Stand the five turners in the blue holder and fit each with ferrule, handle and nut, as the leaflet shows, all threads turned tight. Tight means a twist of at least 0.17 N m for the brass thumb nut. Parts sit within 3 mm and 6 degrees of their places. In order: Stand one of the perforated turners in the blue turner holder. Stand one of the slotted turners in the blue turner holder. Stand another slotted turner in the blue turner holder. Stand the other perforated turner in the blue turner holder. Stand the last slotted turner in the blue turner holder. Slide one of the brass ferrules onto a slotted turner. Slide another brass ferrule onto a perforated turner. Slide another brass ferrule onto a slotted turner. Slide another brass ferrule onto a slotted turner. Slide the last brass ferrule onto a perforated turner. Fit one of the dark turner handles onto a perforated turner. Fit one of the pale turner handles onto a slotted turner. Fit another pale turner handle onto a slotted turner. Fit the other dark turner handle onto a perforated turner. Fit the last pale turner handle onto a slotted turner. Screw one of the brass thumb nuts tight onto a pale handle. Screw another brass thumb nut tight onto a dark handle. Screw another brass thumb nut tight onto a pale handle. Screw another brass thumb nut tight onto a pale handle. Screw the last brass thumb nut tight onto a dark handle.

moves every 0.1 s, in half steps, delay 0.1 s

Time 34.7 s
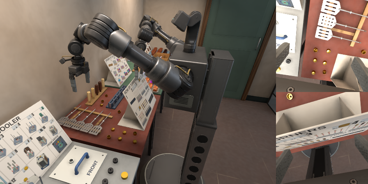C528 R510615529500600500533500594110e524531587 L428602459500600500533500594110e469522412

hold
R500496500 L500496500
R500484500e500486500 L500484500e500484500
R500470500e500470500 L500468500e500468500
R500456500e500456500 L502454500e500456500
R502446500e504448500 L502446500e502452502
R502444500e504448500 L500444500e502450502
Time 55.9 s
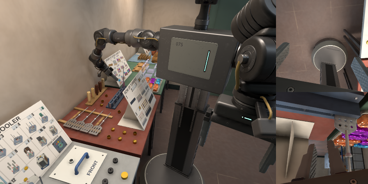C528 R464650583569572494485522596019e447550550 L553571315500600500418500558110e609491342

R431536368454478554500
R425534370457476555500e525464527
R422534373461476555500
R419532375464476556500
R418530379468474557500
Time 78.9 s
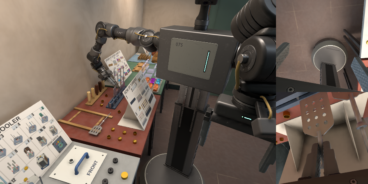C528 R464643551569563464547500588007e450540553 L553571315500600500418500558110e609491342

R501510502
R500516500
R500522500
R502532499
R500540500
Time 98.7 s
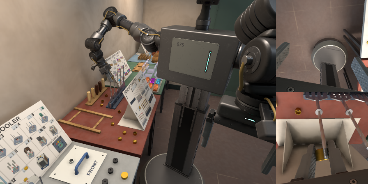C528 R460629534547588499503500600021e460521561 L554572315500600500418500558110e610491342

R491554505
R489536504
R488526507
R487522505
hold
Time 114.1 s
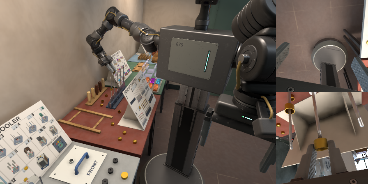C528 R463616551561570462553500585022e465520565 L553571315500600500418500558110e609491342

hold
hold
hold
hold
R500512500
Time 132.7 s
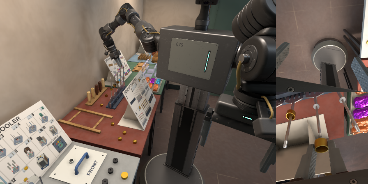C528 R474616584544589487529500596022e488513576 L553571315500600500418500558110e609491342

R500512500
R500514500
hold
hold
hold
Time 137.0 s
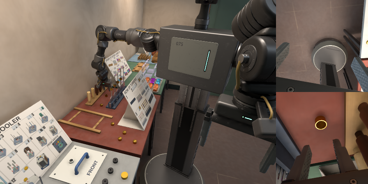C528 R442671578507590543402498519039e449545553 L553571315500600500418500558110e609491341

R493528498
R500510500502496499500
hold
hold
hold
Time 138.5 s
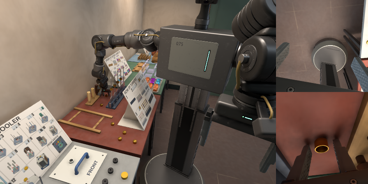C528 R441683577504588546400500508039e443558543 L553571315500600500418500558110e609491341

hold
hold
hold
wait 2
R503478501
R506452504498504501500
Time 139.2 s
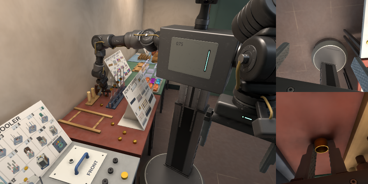C528 R440683577504588546400500508022e443558543 L553571315500600500418500558110e609491341

R519426516495522504500
R535414525489542506500
R547408534486560508500
R550406537485570506500e563404564
R553404538486576503500
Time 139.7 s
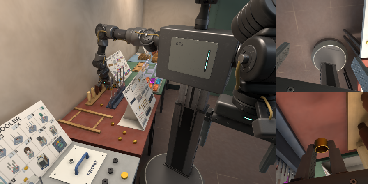C528 R446665581511591539406497533022e450540554 L553571315500600500418500558110e609491341

R555404537489578500500
R555404537493578498500
R555404537496578495500
R555402537498578490500
R552404536501574487500
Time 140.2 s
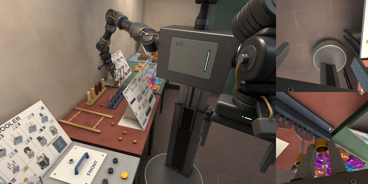C528 R460641591530594519446500584022e467520566 L553571315500600500418500558110e609491341

R549406535505570485500
R547410534507564485500
R537426529504546488500
R527444522502526493500
R515472511
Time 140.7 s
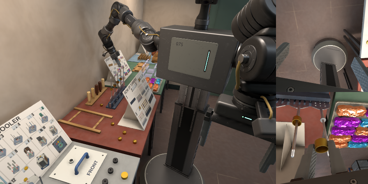C528 R471618599545589500499500600022e475510568 L553571315500600500418500558110e609491341

R507490506501502497500
hold
hold
hold
R515500501
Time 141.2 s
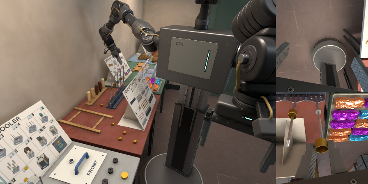C528 R473615601547588499503500600022e476509567 L553571315500600500418500558110e609491341

R530500499
R530502499
R521506499
R509508501
R502508499
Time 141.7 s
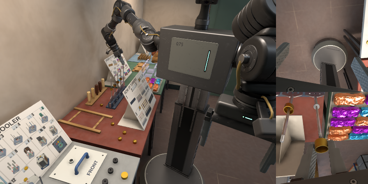C528 R478615601547588499503500600022e479507569 L553571315500600500418500558110e609491341

R498510501
R500512500
R500510500
hold
hold
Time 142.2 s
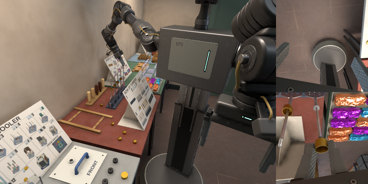C528 R479618601547588499503500600022e479509570 L553571315500600500418500558110e609491341

hold
R502512499
R502526499
R500550500
R500566500
R500580500
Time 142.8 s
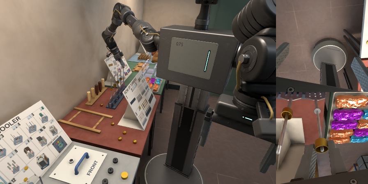C528 R479623600547588498503500600022e477513571 L553571315500600500418500558110e609491341

R500580500
R500570500
R500552500
R500534500
R500522500
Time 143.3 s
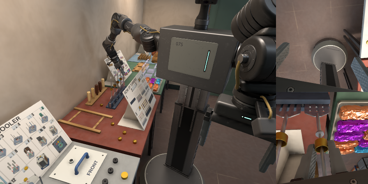C528 R479642601547588498503500600022e474528573 L553571315500600500418500558110e609491341

hold
R500504500
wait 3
R500500500500500500517
hold
hold
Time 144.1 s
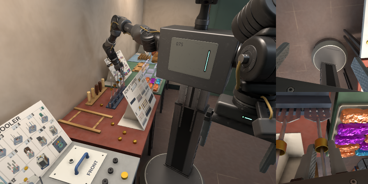C528 R479645601547588499503500600022e473531573 L553571315500600500418500558110e609491341

hold
hold
hold
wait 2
R485482499500500500507
R468464499501498502500
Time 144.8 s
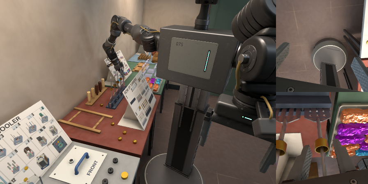C528 R479645601547588499503500600039e473531573 L553571315500600500418500558110e609491341

R450456497501492502500
R438466495500482504500
R430490494499460509500
R425514494500436513500
R425530494502424512500
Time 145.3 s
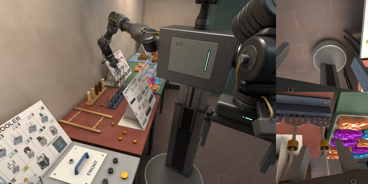C528 R466637600543590505489500599046e468525569 L553571315500600500418500558110e609491341

R424532492505420509500
R424530492510420503500
R424530492513420500500
R424530492515420494500
R424528492518422491500
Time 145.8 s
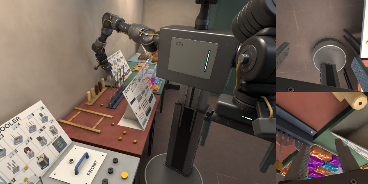C528 R447645598525591534429494570046e459527561 L553571315500600500418500558110e609491342

R427526493522426485500
R430524494523432483500
R437524492520448484500
R448520492513466489500
R468512495509482495500
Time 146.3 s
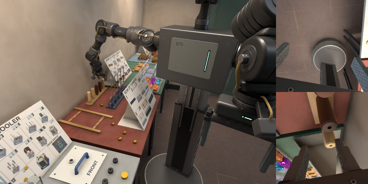C528 R429652596508581558401498516046e449539553 L553571315500600500418500558110e609491341

hold
hold
hold
hold
R500512500
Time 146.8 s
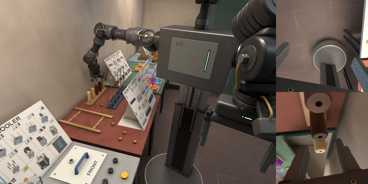C528 R425653596505579561400500508046e447542551 L553571315500600500418500558110e609491341

R497526499
R499540498
R499548498
R500542500
R500532500
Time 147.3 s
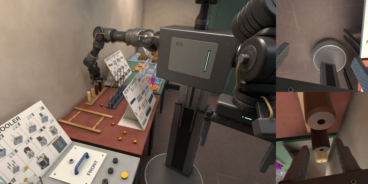C528 R425660596505579561400500508046e445549548 L553571315500600500418500558110e609491341

R500516500
R502506499
hold
R500498500500500500460
R500500500500500500460
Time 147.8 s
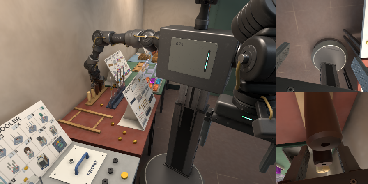C528 R425665596505579561400500508046e445553546 L553571315500600500418500558110e609491341

R500500500500500500460
R500500500500500500461
hold
hold
hold
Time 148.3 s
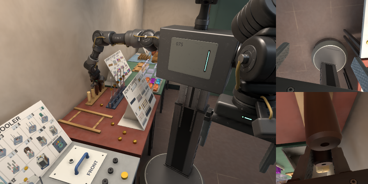C528 R424665596505579561400500508028e445553546 L553571315500600500418500558110e609491341

hold
R500476500
R503452501
R506432500
R516424498500502500500
R540412498500506500500e540416543
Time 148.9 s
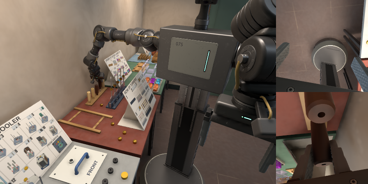C528 R425655595505579561400500508028e446545549 L553571315500600500418500558110e609491341

R564404495498508501500e553408550
R583398494498512501500
R588398495499512498500
R590396494499514498500
R590396494499514498500
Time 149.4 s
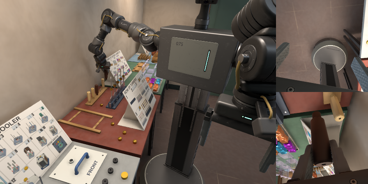C528 R442630594509579560401499515028e459522560 L553571315500600500418500558110e609491341

R590398494500514500500
R590400494502512499500
R592402493501512497500e581414504
R591410491499512498500
R576444493499510498500
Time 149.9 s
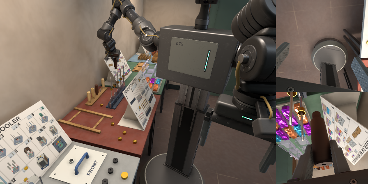C528 R465605592515579559403499526028e478498563 L553571315500600500418500558110e609491341

R558478495
R531498497
R510502498500502500500
hold
R501500502
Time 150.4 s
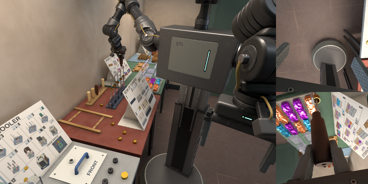C528 R475600591518579559404500529028e487491563 L553571315500600500418500558110e609491341

hold
R507500519
R515500550
R518502564
R513504553
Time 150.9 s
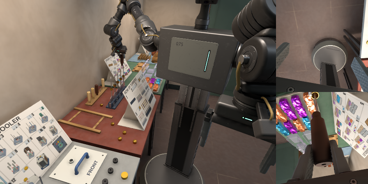C528 R476600598518579559404500529028e490491565 L553571315500600500418500558110e609491341

R509506529
R504506511
R500508500
R497512497
R499512498
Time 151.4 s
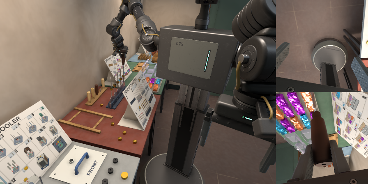C528 R478602603518579559404500529028e494493568 L553571315500600500418500558110e609491341

R501508502
hold
hold
hold
hold
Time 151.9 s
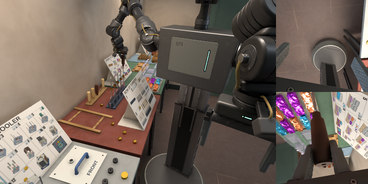C528 R478603603518579559404500529028e493494568 L553571315500600500418500558110e609491341

hold
R500512500
R500526500
R500548500
R500564500e474554521
